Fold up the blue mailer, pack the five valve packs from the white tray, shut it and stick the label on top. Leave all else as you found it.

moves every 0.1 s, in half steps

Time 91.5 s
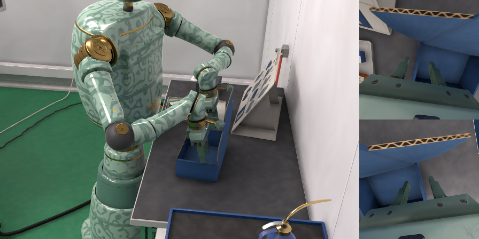C531 R530741588524597494476500403049e459696547 L542743644523597494476500403050e553691716

L500500502
L500500502
hold
hold
hold
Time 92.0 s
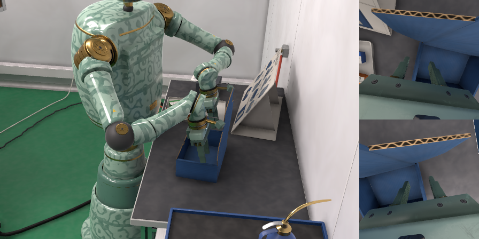C531 R530741588524597494476500403049e459696547 L543743645523597494476500403050e553691716

B494497503
B484493509
B472488515
B463483520
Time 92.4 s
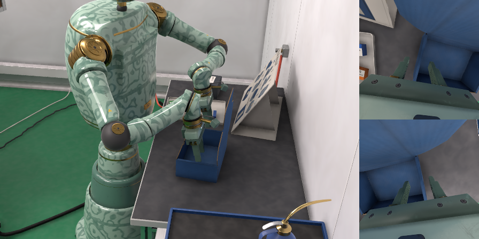C531 R524742591523597495479500402049e455696548 L535743648523597495479500402050e545691719

L494498501 B456479523
B452477525
B451477526
B454479525
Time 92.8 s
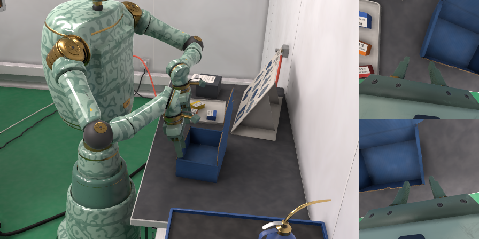C531 R509741595524597497485500401049e442696548 L516743653523597496485500401050e520691726

B460481522
B468485517
B477490512
hold
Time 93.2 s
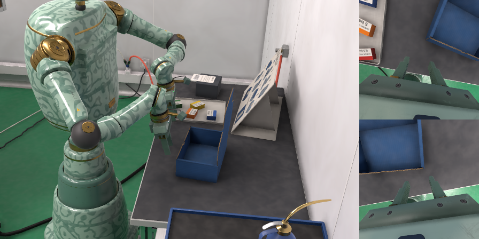C531 R497741599524597498491500400049e433696549 L500743657524597498491500400050e501691730

hold
hold
hold
hold
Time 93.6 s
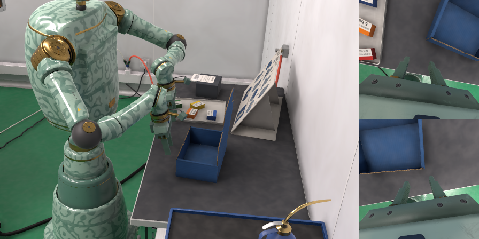C531 R497741599524597498491500400049e433696549 L501743657524597498491500400050e501691730

hold
hold
hold
hold
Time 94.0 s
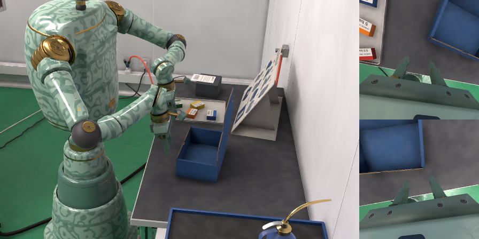C531 R497741599524597498490500400049e433696549 L501743657524597498491500400050e501691730

hold
R512488449502506508500 L499490549
R527476397503510518500 L499484598500500500507
R534468373504514522500 L499490618500506500500
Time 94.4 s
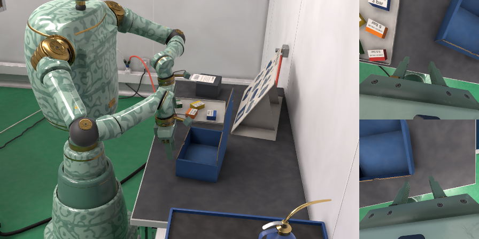C531 R501739585516599498486500401049e432692546 L501741670524597497490500400050e500689740

R532468373504514522500 L498502613500514500511
R532468371504514522500 L499506588500536498500
R529470380504512520500 L498504564502558498512
R518482425502508512500 L498504551502570498500
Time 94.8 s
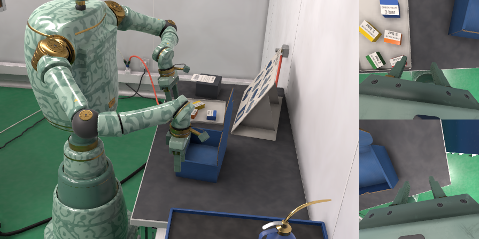C531 R508733560501600501477501403049e436683543 L500742687522597490460500408062e490686763

R505494475 L497504549500570498500
R498498498498500500500 L496504550500570498500
R498498502 L496506550499572496500
L497512547500572498500
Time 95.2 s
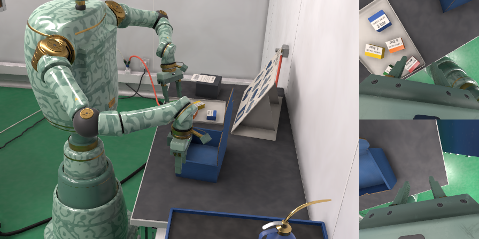C531 R508732559500600500476501403049e437682543 L500743696516597480424499435062e480679778

L497520545500572498500
L495532538500568498500
L496540531500560498500
L497528517500538498500
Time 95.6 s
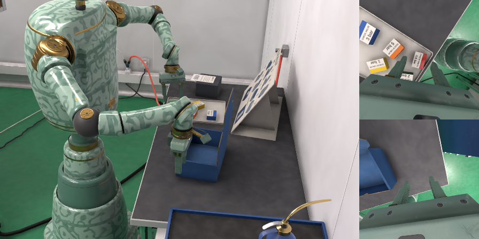C531 R508732559500600500476500403049e437682544 L499750705504597474402499481062e473675784

L499510506
hold
hold
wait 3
R498500498 L498498498
